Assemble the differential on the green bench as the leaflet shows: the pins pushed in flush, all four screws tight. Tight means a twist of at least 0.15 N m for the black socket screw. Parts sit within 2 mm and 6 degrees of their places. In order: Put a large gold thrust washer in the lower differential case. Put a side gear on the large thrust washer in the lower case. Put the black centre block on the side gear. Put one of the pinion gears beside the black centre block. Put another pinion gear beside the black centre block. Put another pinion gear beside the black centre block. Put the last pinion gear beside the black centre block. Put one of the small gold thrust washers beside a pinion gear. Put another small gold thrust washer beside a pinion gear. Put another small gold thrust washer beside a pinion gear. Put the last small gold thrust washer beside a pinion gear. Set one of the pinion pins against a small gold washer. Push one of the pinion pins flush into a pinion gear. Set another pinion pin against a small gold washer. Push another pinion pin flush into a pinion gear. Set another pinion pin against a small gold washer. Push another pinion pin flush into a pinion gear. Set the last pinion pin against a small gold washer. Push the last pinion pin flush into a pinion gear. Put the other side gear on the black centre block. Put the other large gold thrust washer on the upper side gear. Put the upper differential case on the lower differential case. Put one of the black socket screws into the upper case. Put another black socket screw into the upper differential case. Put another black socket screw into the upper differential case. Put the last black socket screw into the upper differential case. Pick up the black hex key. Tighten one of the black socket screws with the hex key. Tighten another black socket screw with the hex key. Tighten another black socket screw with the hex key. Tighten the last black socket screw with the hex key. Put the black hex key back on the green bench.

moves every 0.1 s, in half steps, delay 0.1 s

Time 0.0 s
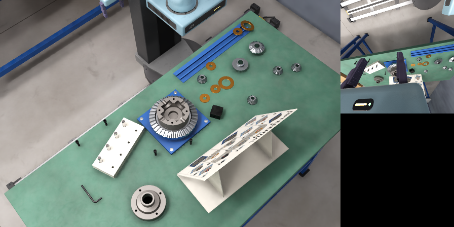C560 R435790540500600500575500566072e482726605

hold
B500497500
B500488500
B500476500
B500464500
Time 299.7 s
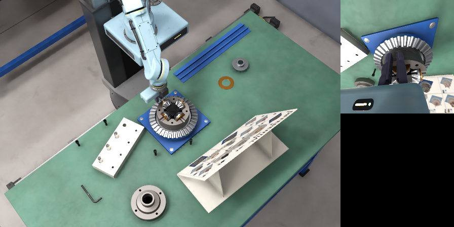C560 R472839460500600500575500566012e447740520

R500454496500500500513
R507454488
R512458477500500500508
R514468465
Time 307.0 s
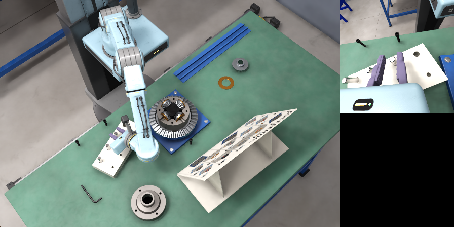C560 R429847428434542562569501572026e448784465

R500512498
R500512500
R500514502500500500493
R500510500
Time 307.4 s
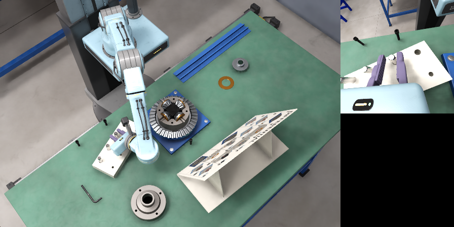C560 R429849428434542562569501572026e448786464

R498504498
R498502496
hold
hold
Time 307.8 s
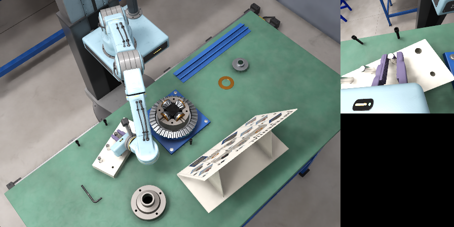C560 R428851427434542562569501572019e448787464

R498500500500500500495
hold
R500500500
hold
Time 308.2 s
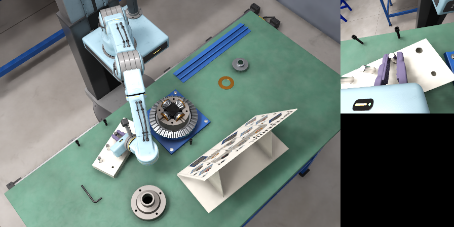C560 R428851427434542562569501572014e448787464

R500500500500500500493
R500500500500500500493
R500500500500500500496
R502500500500500500492
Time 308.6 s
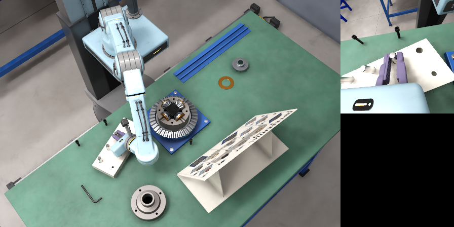C560 R428851427434542562569501572013e448787464

hold
hold
R500500500500500498504
hold
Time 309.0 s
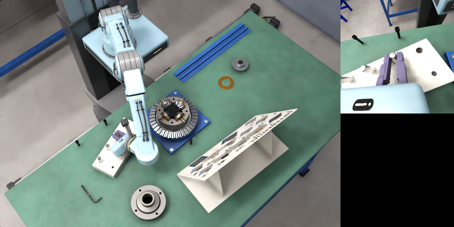C560 R428851427434542562569501572013e448787464

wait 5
R502500500
hold
R502500502
hold
hold
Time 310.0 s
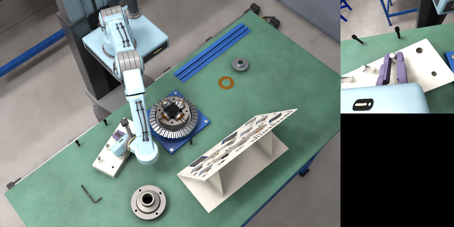C560 R428851427434542562569501572013e447787464

R502500500
R502498500
R502492500
R500484500
R498478500
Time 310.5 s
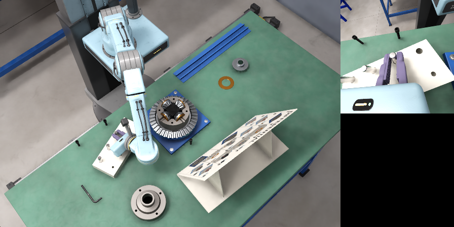C560 R428849427434542562569500572013e448786464

R498472500
R498466500
R500464500
R500464498498502500500
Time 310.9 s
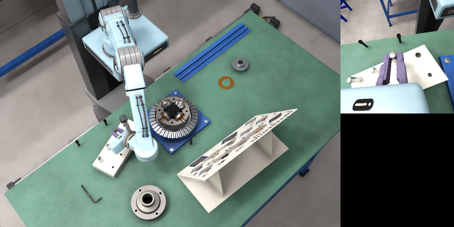C560 R428843427434543562569500572013e448783466

R502464498496504500500
R504468498494508500500
R510474499492512497500
R514482499488516495500
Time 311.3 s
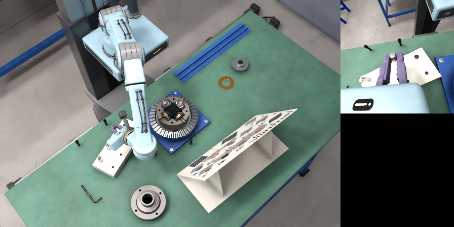C560 R429835427439546564573503568013e449779468

R516488499486520495500
R516490499484522495500
R518490497482524495500
R520488497480526493500e474484500
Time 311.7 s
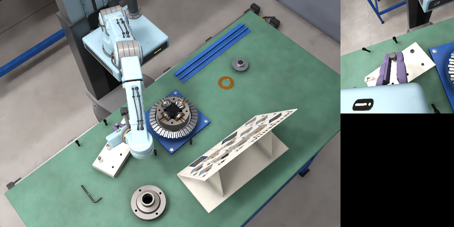C560 R433833426451556567584508554013e446777468

R522488496480528493500
R522486496480528493500
R524488494480526493500
R522490494480526493500
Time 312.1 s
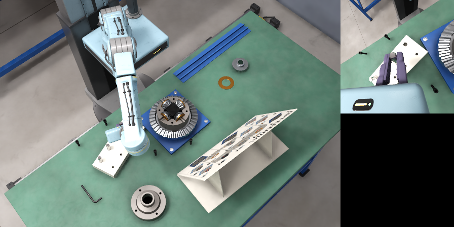C560 R438830425467567566592509537013e442774469

R520488495480526493500
R522488496478528493500
R524488494478528493500
R522488494480526493500
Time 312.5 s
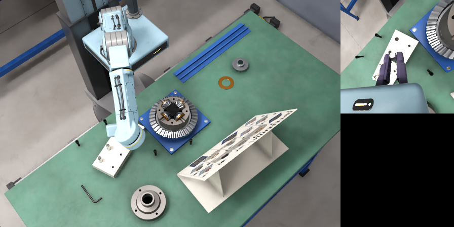C560 R443828424484578560598509516013e439769471

R520486493480526493500
R520488493480526493500
R522488494480526495500
R522488494482528497500
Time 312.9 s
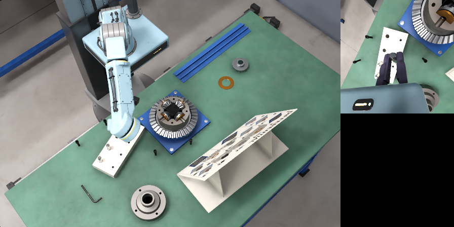C560 R448825423500588547600504492013e437761477

R525490492484530501500
R523496492486530505500
R524500496487530509500
R522498498489530511500
